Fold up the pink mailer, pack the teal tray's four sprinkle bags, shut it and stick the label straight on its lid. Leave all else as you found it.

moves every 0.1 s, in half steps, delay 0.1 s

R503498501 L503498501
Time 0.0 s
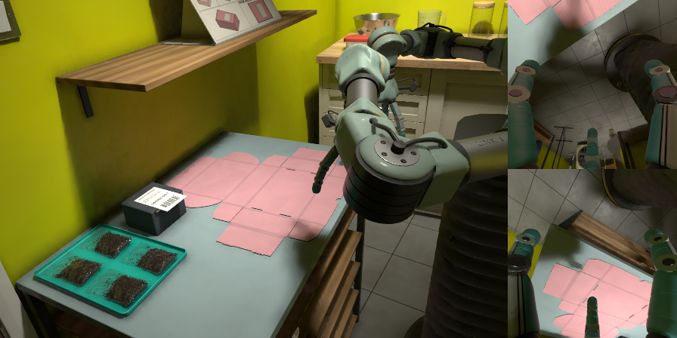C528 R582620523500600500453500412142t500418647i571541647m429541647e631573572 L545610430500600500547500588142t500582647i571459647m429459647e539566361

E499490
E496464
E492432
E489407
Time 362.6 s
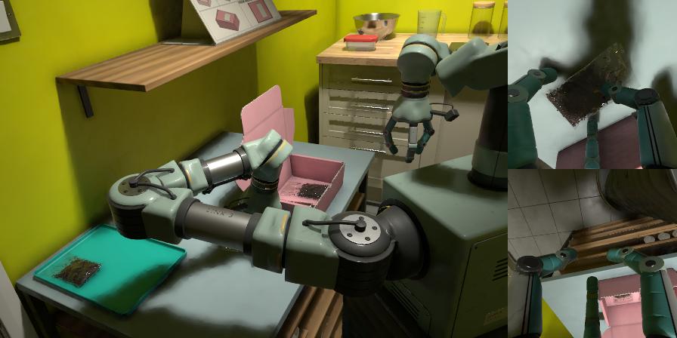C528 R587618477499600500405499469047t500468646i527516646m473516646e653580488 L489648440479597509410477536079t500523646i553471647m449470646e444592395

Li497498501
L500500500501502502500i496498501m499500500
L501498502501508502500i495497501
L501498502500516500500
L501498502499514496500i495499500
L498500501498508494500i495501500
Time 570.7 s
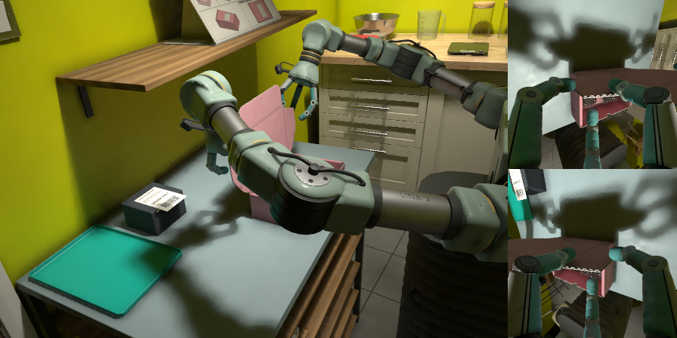C528 R520606529462584462579551534051t500467646i529517646m471517647e609580547 L481606460512584553488449585050t500533646i529483646m471483647e514579374

Rt500504500i496498500m504497500 Lt500495500i497502500m504502500
R503496496t500504500i496498500m504498500 Lt500495500i497502500m504502500
Rt500504500i497498500m504498500 Lt500495500i497502500m504502500
Rt500504500i497498500m504498500 Lt500495500i497502500m504503500
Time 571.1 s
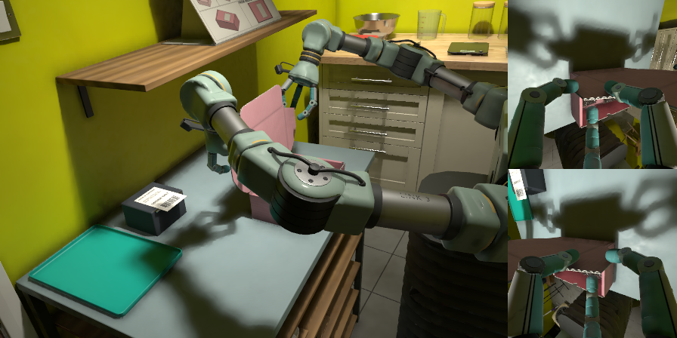C528 R520606529462584462579551534041t500472646i525514646m476514647e609580547 L481606460512584553488449585040t500527647i526485646m476486647e514579374

Rt500504500i497498500m504498500 Lt500495500i497502500m504503500
Rt500504500i497498500m504498500 Lt500495500i497502500m504503500
Rt500504500i497498500m504498500 Lt500495500i497502500m504502500
Rt500504500i496498500m504497500 Lt500495500i497502500m504502500
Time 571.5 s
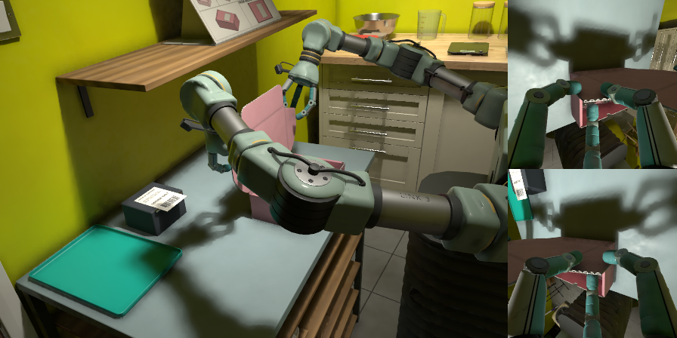C528 R520606529462584462579551534030t500477646i521512646m481511647e609580547 L481606460512584553488449585028t500520647i522488646m481489647e514579374

Rt500504500m504497500 Lt500501500i497502501m504502500
Rt500504500i496498500m504497500 Lt500502500i497502501m504502500
Rt500504500i496498500m504498500 Li496502500m504502500
Rt500504500m505498500 Li495503500m504503500
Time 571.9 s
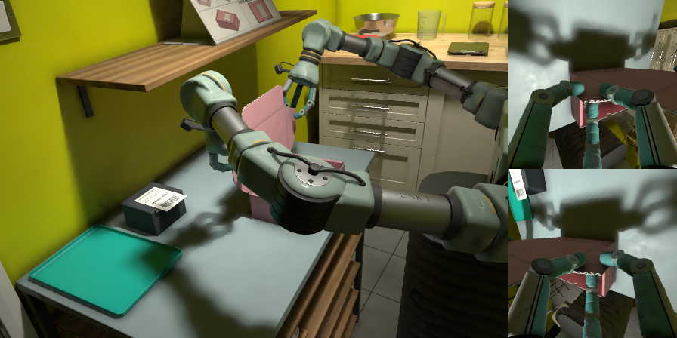C528 R520606529462584462579551534021t500482646i517510646m485508647e609580547 L481606460512584553488449585023t500520647i519489647m485491647e514579374

Rt500504500i496498500m505498500 Li494503500m504503500
Rt500504500i496498500m505497500 Lm505503500
Rt500504500i496498500m505497499 Li494503499m505502500
Rt500504500i496498500m505497499 Li499500499m505502500
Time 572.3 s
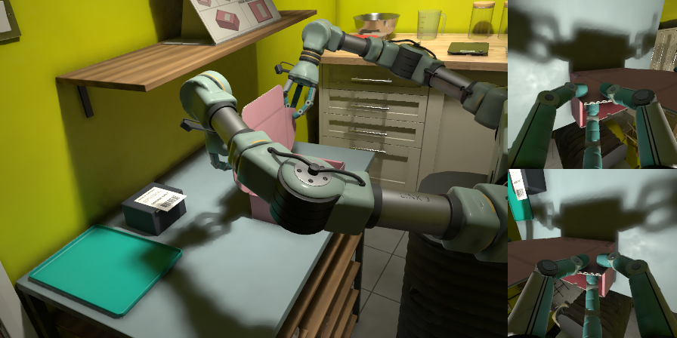C528 R520606529462584462579551534010t500487646i512507646m490506647e609580547 L481606460512584553488449585015t500520647i514493647m491495647e514579374

Rt500499500i496497500m500500499 Lm505503500
Ri496497500 Lt500498500i497501499m502501499
Rt500499500i495497500 Lt500495498i492504497m506504496
Ri494497499 Lt500491497i487507494m510506493
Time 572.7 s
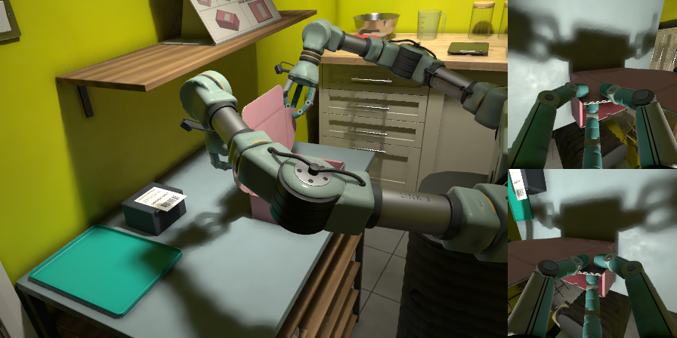C528 R520606529462584462579551534008t500487647i510505647m490506646e609580547 L481606460512584553488449585011t500519646i513494647m493496647e514579374

Ri494497499 Lt500491496i486507492m512507492
Rt500504499i495498497m505497498 L504496498
Rt500507497i491496494m509495495 Lt500493497i488504494m513507492
Rt500509495i488494491m513493492
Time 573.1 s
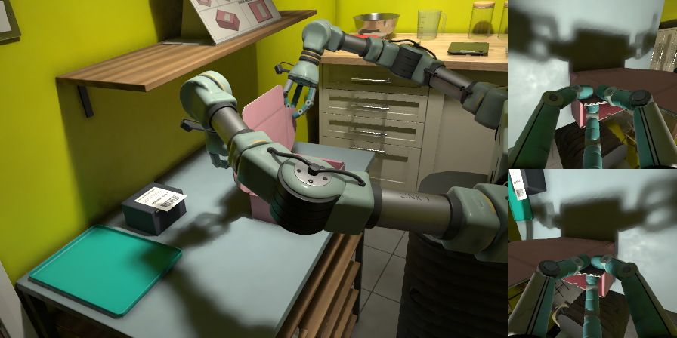C528 R520606529462584462579551534004t500489646i507503647m490505646e609580547 L481606460513584553488449585005t500515645i510498645m494496646e514579374

Rm512493493
Rt500507497i488495493m512493494
Rt500507497
Rm512494493
R504496498500502500500
R505496497500506500500 L505496497497494499500
R509496495501512497500 L509496495496490497500
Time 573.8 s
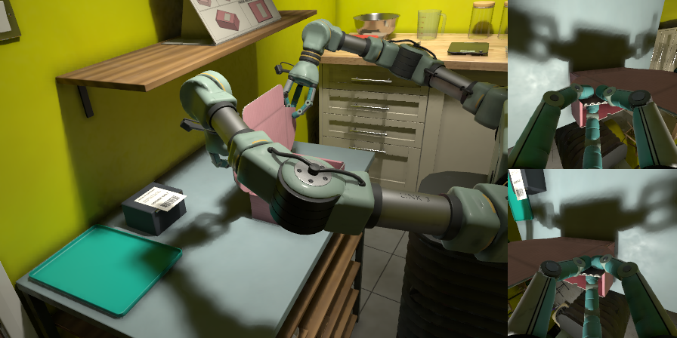C528 R520606529462584462579551533001t500491645i506502646m491505646e609580547 L481606460513584553488449585004t500514645i509498645m493497646e514579374

R511496492502518495500 L513496495494482497500
R513496491500524491500 L516498496494476497500
R512496489500530491500 L516498496493470495500
R513496486499532489500 L517498498493468495500t500496498i488502494
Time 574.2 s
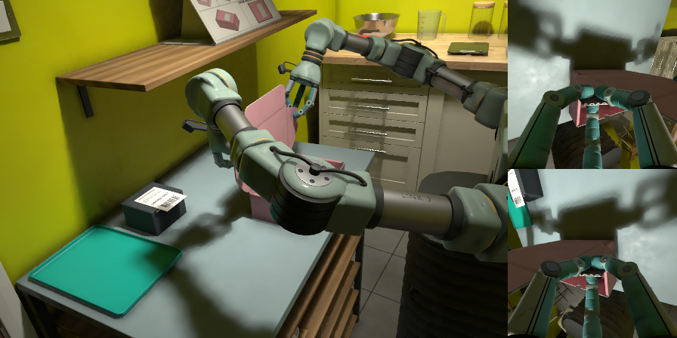C528 R521606528461586466584548525001t500491645i506502646m491505646e611579548 L483606459509586551479452585004t500513645i509499645m494496646e515578373

R512496484499534489500m511493494 L517498498492466493500
R511494483497534490500 L518496499492466493500i487501494
R511494483497534490500m510492494 L519496501493466492500m511508493
R510494481497534490500i486496492 L520496503493466492500i486500494m510509493
